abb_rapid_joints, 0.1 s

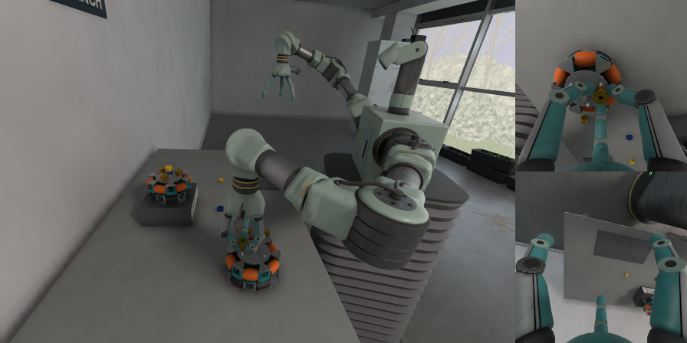R joints 142 53 -117 80 -119 142 59, 450 -410 365, 0 0 -100, 0 100 0, 142, tips 0 -82 147, 71 41 147, -71 41 147. L joints 92 72 -86 112 -127 117 38, 417 395 107, 0 0 -100, 80 59 0, 19, tips 0 17 146, 16 -9 146, -15 -9 146. Torso joints 339. Base. Camera 314 865 513, 15 -90 -41, -98 -20 7
T_ROB_R: MoveAbsJ [141.7,53.0,-117.4,80.3,-119.5,142.4,58.8], vmax, fine, tool0;
T_ROB_R: g_MoveTo 142.1;
T_ROB_R: Set_thumb [0.0,-81.8,146.7];
T_ROB_R: Set_index [70.7,40.8,146.7];
T_ROB_R: Set_middle [-70.7,40.8,146.7];
T_ROB_L: MoveAbsJ [91.5,71.5,-85.7,112.4,-126.7,116.8,38.4], vmax, fine, tool0;
T_ROB_L: g_MoveTo 18.9;
T_ROB_L: Set_thumb [0.0,17.0,146.3];
T_ROB_L: Set_index [16.0,-8.6,146.5];
T_ROB_L: Set_middle [-14.7,-8.8,145.9];
Set_torso [339.0];
Set_base [0.0,0.0,0.0];

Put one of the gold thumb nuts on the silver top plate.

T_ROB_L: MoveAbsJ [90.8,71.7,-85.8,112.6,-126.6,115.6,39.0], vmax, fine, tool0;
T_ROB_L: g_MoveTo 4.2;
T_ROB_L: Set_thumb [0.0,4.3,140.3];
T_ROB_L: Set_index [-0.2,2.2,137.4];
T_ROB_L: Set_middle [-1.4,-1.1,138.9];
Set_base [0.0,0.2,0.0];
